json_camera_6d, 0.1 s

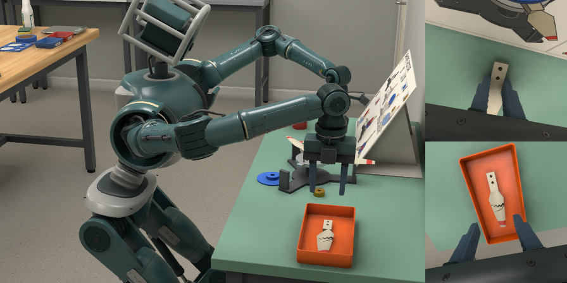R 258 104 1491, 1 93 38, 97 8 -22, 54. L 384 -3 2085, 2 93 37, -21 36 -91, 19. Base. Camera 791, -1 -93 -37
{"right": {"position": [0.258, 0.104, 1.491], "rotation": [0.237, -0.370, 0.898, 0.971, 0.082, -0.222], "gripper": 0.054}, "left": {"position": [0.384, -0.003, 2.085], "rotation": [0.978, 0.058, -0.200, -0.207, 0.361, -0.909], "gripper": 0.019}, "base": [0.000, 0.000, 0.000]}

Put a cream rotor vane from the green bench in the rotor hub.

{"right": {"position": [0.258, 0.104, 1.491], "rotation": [0.237, -0.370, 0.898, 0.971, 0.082, -0.222], "gripper": 0.054}, "left": {"position": [0.383, -0.009, 2.079], "rotation": [0.978, 0.058, -0.200, -0.207, 0.361, -0.909], "gripper": 0.000}, "base": [0.000, 0.000, 0.000]}
